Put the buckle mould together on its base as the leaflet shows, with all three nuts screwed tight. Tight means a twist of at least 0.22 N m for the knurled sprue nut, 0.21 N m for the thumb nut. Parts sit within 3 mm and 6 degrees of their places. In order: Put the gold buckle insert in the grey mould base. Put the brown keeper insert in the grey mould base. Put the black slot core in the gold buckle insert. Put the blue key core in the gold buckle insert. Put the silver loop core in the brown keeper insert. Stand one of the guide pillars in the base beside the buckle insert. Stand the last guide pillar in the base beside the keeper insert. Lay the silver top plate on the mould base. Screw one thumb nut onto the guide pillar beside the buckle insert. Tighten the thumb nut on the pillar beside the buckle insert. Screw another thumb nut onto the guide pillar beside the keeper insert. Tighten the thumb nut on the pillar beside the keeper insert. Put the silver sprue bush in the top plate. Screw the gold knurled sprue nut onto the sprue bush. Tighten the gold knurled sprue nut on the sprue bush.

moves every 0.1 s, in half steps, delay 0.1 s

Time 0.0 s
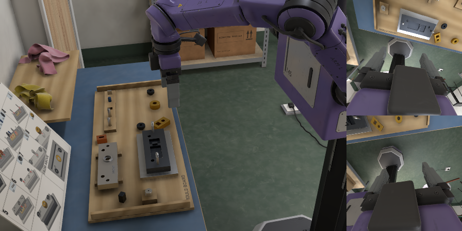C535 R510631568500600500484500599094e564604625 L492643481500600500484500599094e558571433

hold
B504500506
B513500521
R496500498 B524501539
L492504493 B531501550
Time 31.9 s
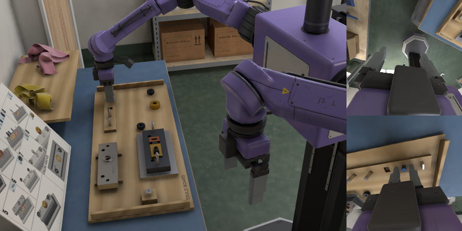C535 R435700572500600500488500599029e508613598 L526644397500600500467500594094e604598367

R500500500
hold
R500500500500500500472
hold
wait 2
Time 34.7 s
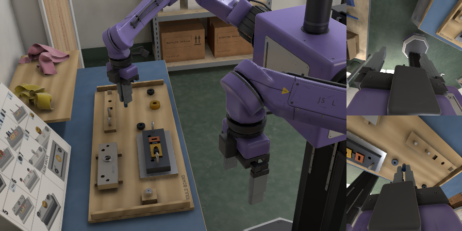C535 R456679531499600500421499562011e508604595 L526644397500600500467500594094e604598367

R572500377499428498500
R565506377499430498500
R560514381499434498500e460494424
R558522390497438499500e461506425
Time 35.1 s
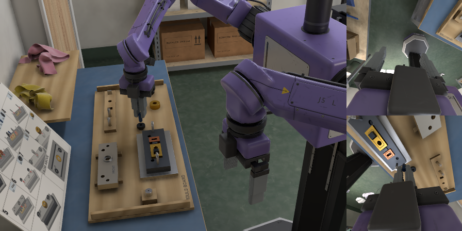C535 R468679509500600501402500521011e502599584 L526644397500600500467500594094e604598367

R551532408497448499500
R540538430497460499500
R525540460497478499500
R512536481
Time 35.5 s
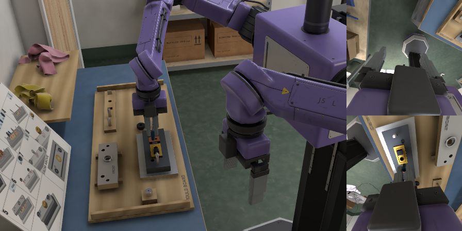C535 R477685494500600501400500491011e496600571 L526644397500600500467500594094e604598367

R503524494
R501510497500498500500
R500502500
hold
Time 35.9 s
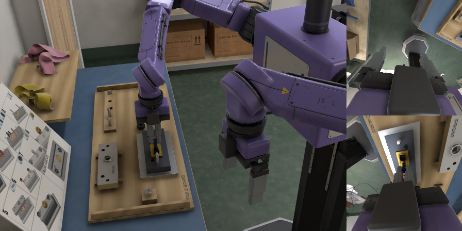C535 R478689492500600500401500488011e494602568 L526644397500600500467500594094e604598367

hold
R499502503
R499506503
R499510503
R499512503
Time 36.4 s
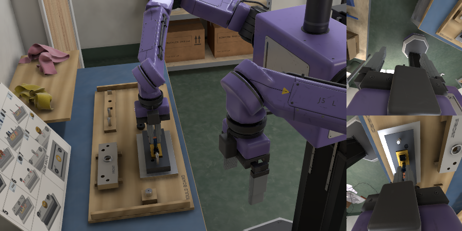C535 R478689493500600500401500488011e494602568 L526644397500600500467500594094e604598367

R499510503
hold
hold
hold
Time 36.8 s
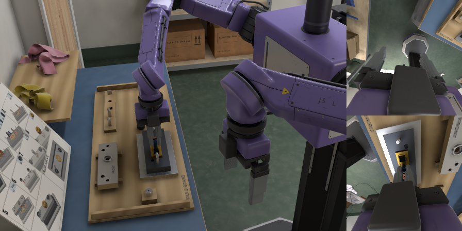C535 R478691493500600500401500488011e494603568 L526644397500600500467500594094e604598367

R500506500
R501512502
R501518502e496514500
R500518500
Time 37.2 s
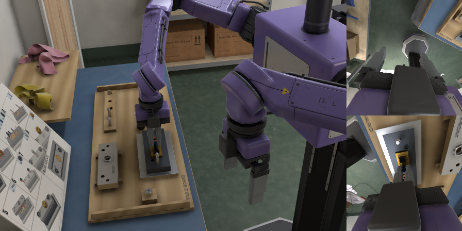C535 R478692493500600500401500488011e494603568 L526644397500600500467500594094e604598367

R501514502
R501510502
R501506502
hold
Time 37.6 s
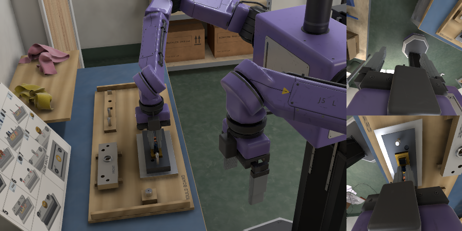C535 R478694493500600500401500488011e493605568 L526643397500600500467500594094e604598367

hold
R501506502500500500515
R501506502500500500506
hold
hold
